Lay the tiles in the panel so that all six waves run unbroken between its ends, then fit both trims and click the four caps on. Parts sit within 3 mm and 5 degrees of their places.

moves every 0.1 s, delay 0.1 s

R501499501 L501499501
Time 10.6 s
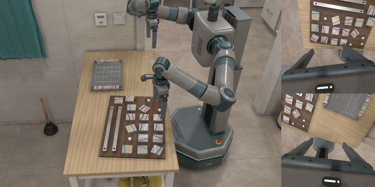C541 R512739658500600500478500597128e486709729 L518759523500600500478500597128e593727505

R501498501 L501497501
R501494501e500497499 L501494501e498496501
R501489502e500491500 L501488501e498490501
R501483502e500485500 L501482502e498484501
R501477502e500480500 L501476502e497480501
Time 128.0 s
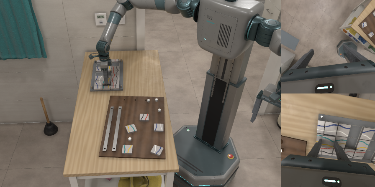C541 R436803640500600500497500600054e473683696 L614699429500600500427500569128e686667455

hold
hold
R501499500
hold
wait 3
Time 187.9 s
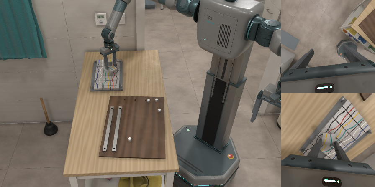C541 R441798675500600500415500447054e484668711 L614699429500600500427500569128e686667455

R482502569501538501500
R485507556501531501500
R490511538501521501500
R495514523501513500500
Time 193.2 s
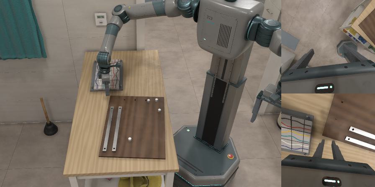C541 R441800599501600500518500402031e465698673 L614699428500600500427500569128e686667455

R506499416500459501500
R506500417500459500500e496513421
R507501417499459500500e500510419
R508500418499460500500
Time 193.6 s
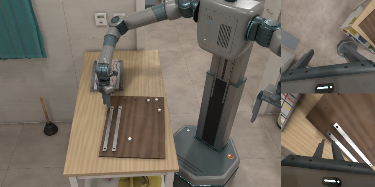C541 R442800570500600501562500421031e462704648 L614699428500600500427500569128e686667455

R509499418499460501500
R509499419499461501500
R508498422499462501500
R507499434499467501500
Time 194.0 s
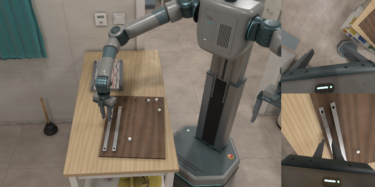C541 R445801541501600500591500458031e464707620 L614699428500600500427500569128e687667455

R505500449499474501500
R503503468500483501500
R501505483500491501500
R500505494
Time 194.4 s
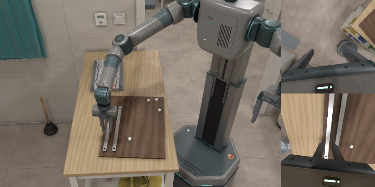C541 R446801523501600500599500489031e471707599 L614699428500600500427500569128e687667455

R499504500499499500500
hold
hold
hold
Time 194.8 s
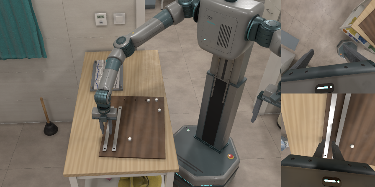C541 R446803520500600500600500494031e472708596 L614699428500600500427500569128e687667455

R501499501
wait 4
R500499502
R499499503
hold
R500499503
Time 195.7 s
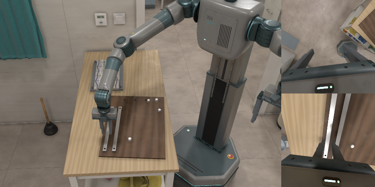C541 R446803520500600500600500494031e472708597 L614699428500600500427500569128e687667455

hold
hold
hold
R500503502
R500508503
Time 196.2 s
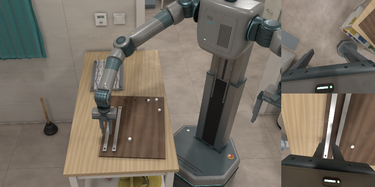C541 R446803520500600500600500494031e472708597 L614699428500600500427500569128e687667455

R500513503
R500515503
R501513502
R501510502
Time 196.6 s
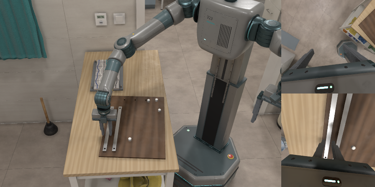C541 R446807520500600500600500494031e473710596 L614699428500600500427500569128e687667455

R501505501
R500502501
hold
hold
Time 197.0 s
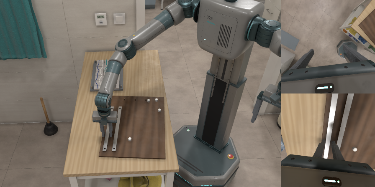C541 R446810520500600500600500494031e475711595 L614699428500600500427500569128e687667455

hold
R501499502500500500480
hold
hold
R500499502
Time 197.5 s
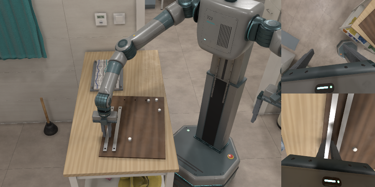C541 R446810520500600500600500494019e475711595 L614699428500600500427500569128e687667455

hold
R500499502500500500491
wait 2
R500493501
R500485502
R501474509
R502467519
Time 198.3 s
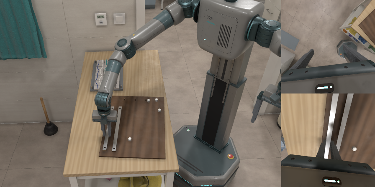C541 R446807521500600500600500494019e474710596 L614699428500600500427500569128e687667455

R503471539500499500500
R503478557
R505488574500498499500
R508494583500498499500
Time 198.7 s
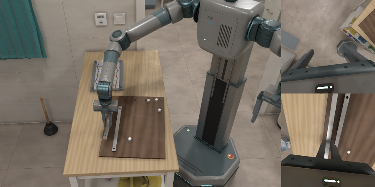C541 R447798533499600500600501495019e466705610 L614699428500600500427500569128e687667455

R509498588
R508501590501498499500
R507502591
R508502592501498499500
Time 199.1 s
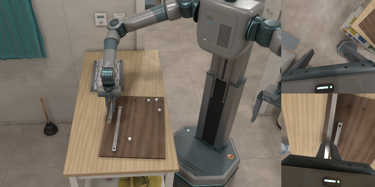C541 R450798562499600500600501497019e461702639 L614699428500600500427500569128e687667455

R510499591500498499500
R513497589500498499500
R512497588
R498500483500500500500e497506481
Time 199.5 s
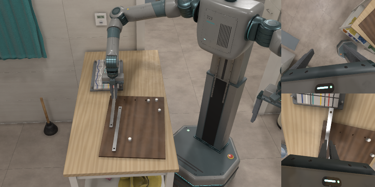C541 R453798593499600499600501499010e463696667 L614699429500600500427500569128e687667455

hold
hold
hold
hold
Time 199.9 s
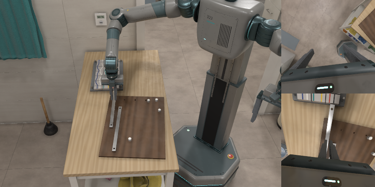C541 R452798585500600500600500499010e463698664 L613699428500600500427500569128e686667455

R501498497
R500499492499501500521
R499502475
R499506460
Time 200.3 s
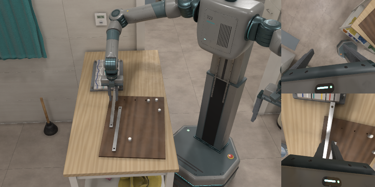C541 R452798583499600499600501499031e462698662 L614698429500600500427500569128e687667455

R499510452
R498511455
R498508468
R499504481
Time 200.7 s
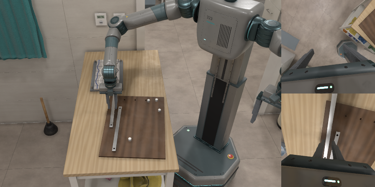C541 R451801569500600500600500498031e462703649 L614699428500600500427500569128e686667455

R500501492
R500500497
hold
hold
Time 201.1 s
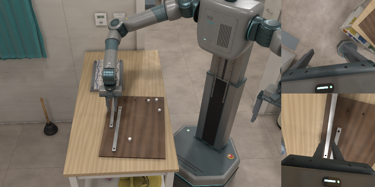C541 R451802564500600500600500498031e462705644 L614699429500600500427500569128e687667455

hold
hold
hold
R501504501
R501510500
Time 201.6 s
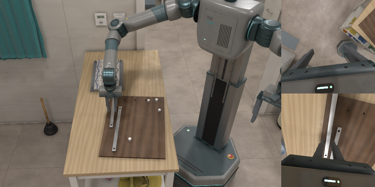C541 R451802564500600499600500498031e462705644 L614699428500600500427500569128e687667455

R500515500
R500516500501500500500
R500515501
R501512500
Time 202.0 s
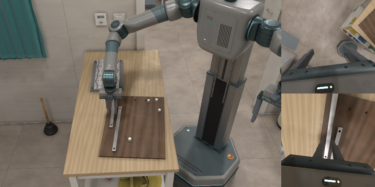C541 R451807564500600500600500498031e463707642 L614699428500600500427500569128e686667455

R500508501
hold
R500501502
hold
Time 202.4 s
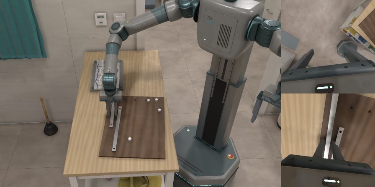C541 R451810564500600500600500498031e463709641 L614699428500600500427500569128e687667455

R501500502500500500478
hold
R501499501
hold
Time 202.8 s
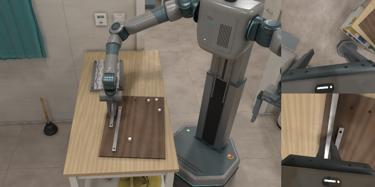C541 R451810564500600500600500498019e463709641 L614699428500600500427500569128e687667455

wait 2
R500497501
R500495501
R500491501
R501488500
R501486500
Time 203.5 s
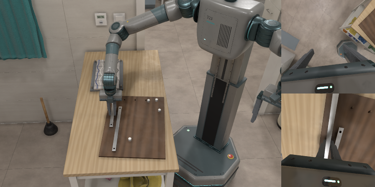C541 R451810564500600500600500498019e463708641 L614699428500600500427500569128e687667455

R501485500
R500487500
R500490500
hold
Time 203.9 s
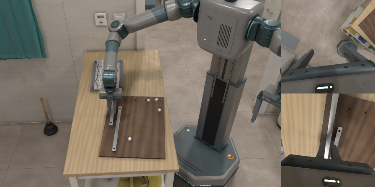C541 R451805563500600500600500498019e462706642 L614699428500600500427500569128e687667455

hold
R501498501
hold
hold
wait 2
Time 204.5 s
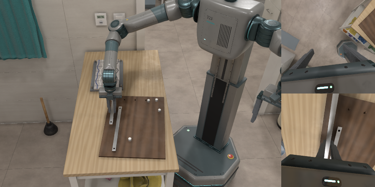C541 R451804563500600500600500498019e462705642 L614699428500600500427500569128e687667455

R501495505
R502491511
R503487526
R504486542500499500500
R505491561
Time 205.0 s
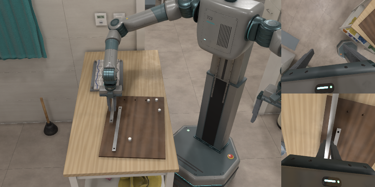C541 R451802565500600500600500498019e462704646 L614699428500600500427500569128e687667455

R506496573e504479562
R507499580500499499500
R507498580
R509498581501498499500
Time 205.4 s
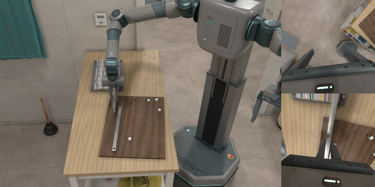C541 R453799589499600499600501500019e463697667 L614699429500600500427500569128e687667455

R511497581
R512497581
R511498581500499500500
R509499579500499500500
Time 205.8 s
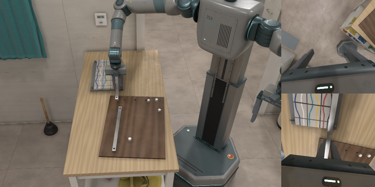C541 R457799616500600500600500501019e470688689 L614699428500600500427500569128e686667455

R508501576
R507501568501499499500
R505503558
R503506541501499500500
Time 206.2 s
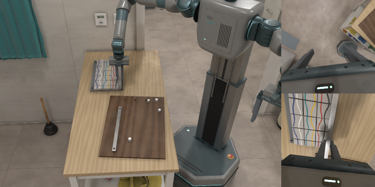C541 R460799642500600499600500502019e479677705 L614699429500600500427500569128e686667455

R502508526
R501507513
R501505506
hold
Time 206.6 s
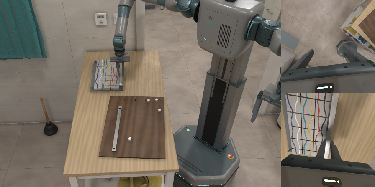C541 R460802653500600500600500503019e481673709 L614699429500600500427500569128e686667455

hold
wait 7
R501499500
R501499499
hold
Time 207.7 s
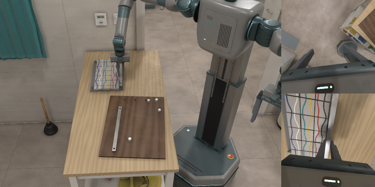C541 R461803653500600500600500503019e481674709 L614699429500600500427500569128e686667455

hold
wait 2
R500500500
hold
R500501500
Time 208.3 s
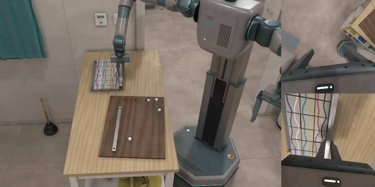C541 R460803653500600500600500503019e481674708 L614699429500600500427500569128e686667455

hold
hold
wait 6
R501499501500499500500
R501499502
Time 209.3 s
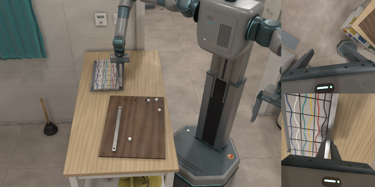C541 R460803653500600500600500503019e481674708 L614699429500600500427500569128e686667455

hold
hold
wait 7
R501499501500501500500
R501501501
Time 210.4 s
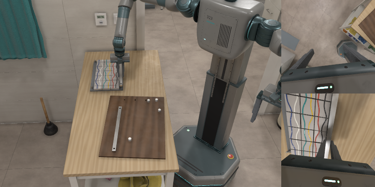C541 R460803653500600500600500504019e481674708 L614699429500600500427500569128e686667455

R500503501
R501505501
R501506501
R501507501
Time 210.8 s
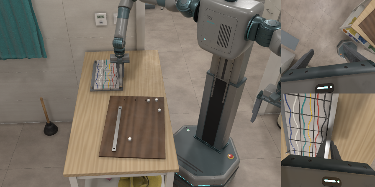C541 R460805653500600500600500503019e481675708 L614699429500600500427500569128e686667455

R501507501
R501506500
R501504500
hold
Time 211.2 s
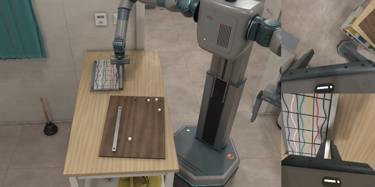C541 R460807653500600500600500503019e480676707 L614699429500600500427500569128e686667455

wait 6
R501500500
hold
R501501500
R501501501500500500514
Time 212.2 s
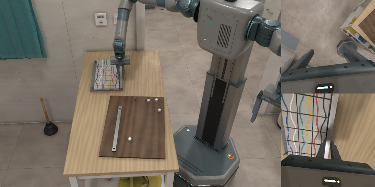C541 R460808653500600500600500504019e480677706 L614699429500600500427500569128e686667455

R501500501500500500504
hold
hold
hold
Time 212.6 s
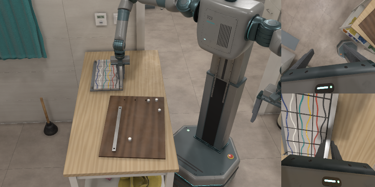C541 R460808653500600500600500504023e480677706 L614699429500600500427500569128e686667455

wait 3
R500494500
R500488499500500500508
R500480494
R500477484
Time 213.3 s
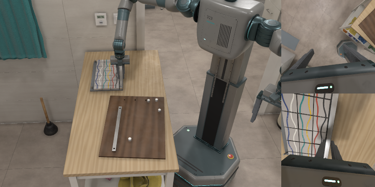C541 R460807653500600500600500504027e480676707 L614699429500600500427500569128e686667455

R500480464500501500500
R500486444
R501493425500501500500e476531461
R501497415500502500500e472536449
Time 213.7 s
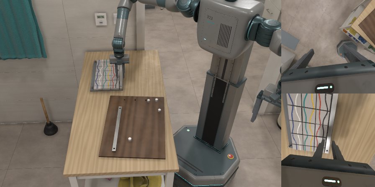C541 R460800643500600500600500503031e479677705 L614699429500600500427500569128e686667455

R500498409e471538439
R501497407500502500500e473537434
R502496408e476535429
R504497410500502501500e480532426
